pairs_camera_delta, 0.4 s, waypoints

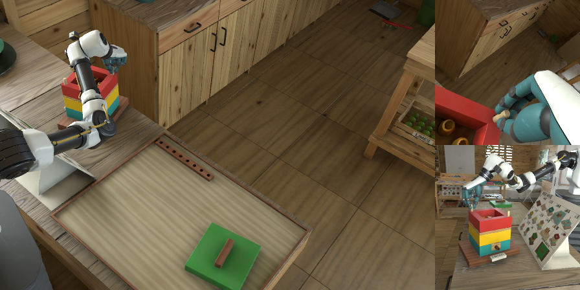R -398 -287 1697, -12 63 76, 44 -66 61, 0, tips 14 39 125, 25 56 127, 6 54 125, -11 43 56, -22 42 51. Base. Camera 1288, 10 -69 -72

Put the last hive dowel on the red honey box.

position x=+0 y=+4 z=+6 rotation rx=-0.1 ry=+0.0 rz=+0.0 grip=+1 thumb thumb_x=+4 thumb_y=+13 thumb_z=-4 index index_x=-4 index_y=-12 index_z=-5 middle middle_x=+0 middle_y=-1 middle_z=+0 ring ring_x=+0 ring_y=+0 ring_z=+0 little little_x=+0 little_y=+0 little_z=+0 | base forward=+0 left=+0 turn_left=+0.0
